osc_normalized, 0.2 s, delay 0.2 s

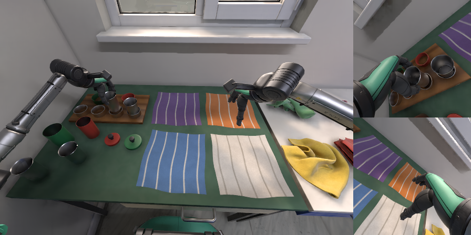R 495 -199 943, 0 0 -100, 100 0 0, 96, tips 15 -12 123, 21 106 124, 4 106 125, -13 107 122, -28 104 102. L 598 330 901, 0 0 -100, -100 0 0, 51, tips 15 -14 124, 23 -80 125, 7 -79 125, -10 -43 56, -22 -42 51. Base. Camera 130 3 1309, 66 3 -75, 4 -100 0

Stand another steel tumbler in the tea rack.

[0.000, 0.000, 0.000, 0.000, 0.000, 0.000, -1.00, 0.000, 0.000, 0.000, 0.000, 0.000, 0.000, 0.000, 0.000, 0.000, 0.000, 0.000, 0.000, 0.000, 0.000, 0.000, 0.002, 0.002, -0.070, 0.000, 0.000, 0.000, 0.28, -0.009, 0.000, 0.000, 0.002, -0.006, -0.002, 0.000, 0.000, 0.000, 0.000, 0.000, 0.000, 0.000, 0.000, 0.000, 0.000, 0.000, 0.000]
